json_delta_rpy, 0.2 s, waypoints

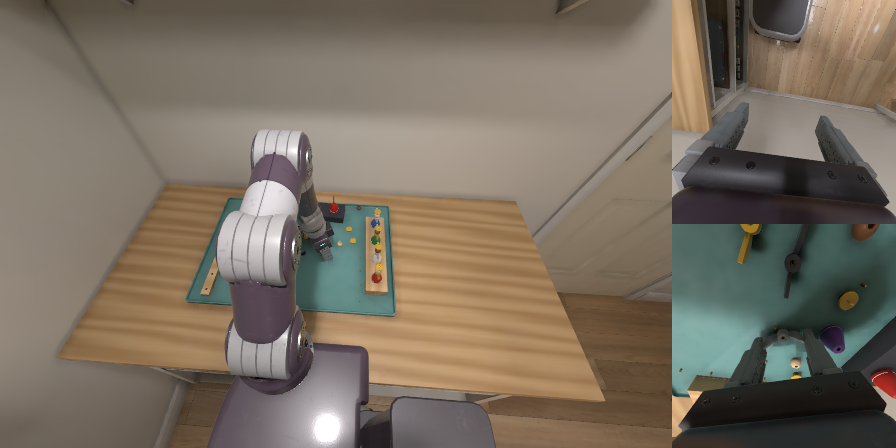R 16 -559 831, -19 -9 -98, 43 -90 0, 53. L 403 88 1075, 0 0 -100, 0 100 0, 94. Base. Head -86 52. Camera -54 -77 1590, 4 -61 -79, -100 -7 0

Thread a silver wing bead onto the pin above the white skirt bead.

{"right": {"position": {"x": 0.1, "y": 1.1, "z": 8.0}, "rotation": {"roll": -0.1, "pitch": 0.0, "yaw": 0.0}, "grip": 0.54}, "left": {"position": {"x": -0.1, "y": -0.1, "z": 0.1}}, "base": {"forward": 0.0, "left": 0.1, "turn_left": 0.0}, "head": {"pan": 0.1, "tilt": 0.0}}
